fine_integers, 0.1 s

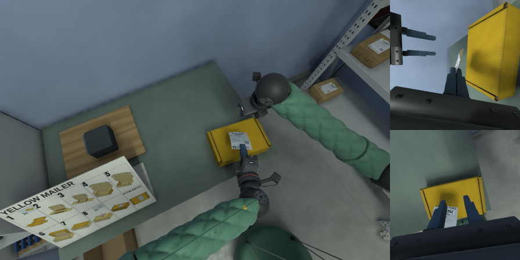R 793 -16 1036, 19 -2 -98, -11 -99 0, 36. L 686 64 1005, 83 -41 -38, -32 22 -92, 0. Base. Camera 569 292 1655, 37 -14 -92, -42 -91 -3
79347,-1553,103629,31140,-1694,3014,3600,68579,6388,100509,-11098,18979,-12240,2,0,0,0

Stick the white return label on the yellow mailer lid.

79848,-1533,102451,31216,-1743,2270,3600,69308,4290,99202,-11874,17850,-12022,16,4,0,0
